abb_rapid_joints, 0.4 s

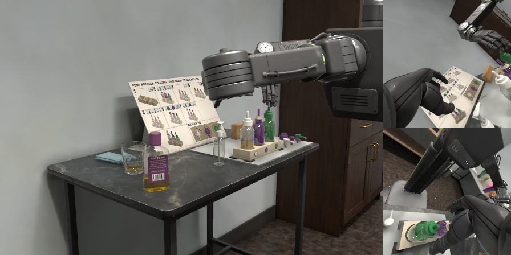R joints 97 44 -98 98 132 -81 -96, 439 -124 191, 7 9 -99, -79 62 0, 80, tips 13 -7 104, 18 86 105, 3 86 106, -10 86 103, -23 86 87. L joints 74 77 -88 134 10 -16 71, 475 141 222, 48 -43 -77, -57 52 -64, 25, tips 6 -21 104, 17 -79 105, 5 -37 53, -9 -36 47, -18 -35 42. Torso joints 654. Base. Camera -310 1153 397, 65 -73 -20, -75 -66 -1
T_ROB_R: MoveAbsJ [96.5,44.4,-98.0,97.5,131.7,-81.0,-96.1], vmax, fine, tool0;
T_ROB_R: g_MoveTo 80.2;
T_ROB_R: Set_thumb [12.6,-7.1,104.1];
T_ROB_R: Set_index [17.6,85.7,105.4];
T_ROB_R: Set_middle [3.2,85.7,105.6];
T_ROB_R: Set_ring [-10.3,86.3,102.6];
T_ROB_R: Set_little [-23.2,85.6,87.0];
T_ROB_L: MoveAbsJ [74.3,77.1,-88.2,134.1,9.9,-16.4,70.6], vmax, fine, tool0;
T_ROB_L: g_MoveTo 24.5;
T_ROB_L: Set_thumb [5.9,-20.8,104.1];
T_ROB_L: Set_index [17.4,-78.5,104.8];
T_ROB_L: Set_middle [5.0,-37.4,52.6];
T_ROB_L: Set_ring [-8.7,-36.0,47.0];
T_ROB_L: Set_little [-17.6,-35.0,42.4];
Set_torso [653.8];
Set_base [0.0,0.0,0.0];

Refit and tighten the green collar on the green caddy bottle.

T_ROB_R: MoveAbsJ [104.0,39.6,-108.6,94.2,137.5,-80.6,-94.7], vmax, fine, tool0;
T_ROB_R: g_MoveTo 80.0;
T_ROB_R: Set_thumb [12.7,-7.0,104.1];
T_ROB_R: Set_index [17.6,85.7,105.6];
T_ROB_R: Set_middle [3.3,85.9,105.5];
T_ROB_R: Set_ring [-10.2,86.5,102.6];
T_ROB_R: Set_little [-23.1,85.9,87.4];
T_ROB_L: MoveAbsJ [75.1,77.2,-88.5,134.2,10.8,-16.4,70.1], vmax, fine, tool0;
T_ROB_L: g_MoveTo 24.6;
T_ROB_L: Set_thumb [6.0,-20.9,104.1];
T_ROB_L: Set_index [17.4,-78.4,104.8];
T_ROB_L: Set_middle [5.0,-37.4,52.5];
T_ROB_L: Set_ring [-9.0,-35.2,46.8];
T_ROB_L: Set_little [-17.9,-35.0,42.4];
Set_torso [651.8];
